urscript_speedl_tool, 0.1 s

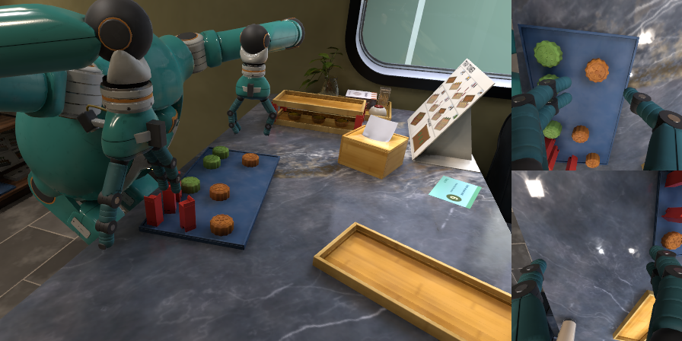R -151 285 430, 0 100 0, 33 0 94, 126, tips 0 -75 146, 12 74 147, -12 74 147. L 2 353 939, 0 100 1, 98 0 -18, 66, tips 0 43 146, 12 -40 147, -12 -40 147. Base. Camera 472, 2 46 89, 100 -4 0

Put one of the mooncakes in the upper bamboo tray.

speedl(in_tool([0.000, 0.000, 0.000, 0.00, 0.00, 0.00]), a=5) # right
rq_move(0) # right
set_thumb([0.000, 0.000, 0.000]) # right
set_index([0.000, 0.000, 0.000]) # right
set_middle([0.000, 0.000, 0.000]) # right
speedl(in_tool([0.000, 0.006, 0.094, 0.00, 0.00, 0.00]), a=5) # left
rq_move(138) # left
set_thumb([0.000, -0.036, -0.001]) # left
set_index([0.000, 0.013, 0.000]) # left
set_middle([0.000, 0.000, 0.000]) # left
set_base([0.000, 0.000, 0.00])
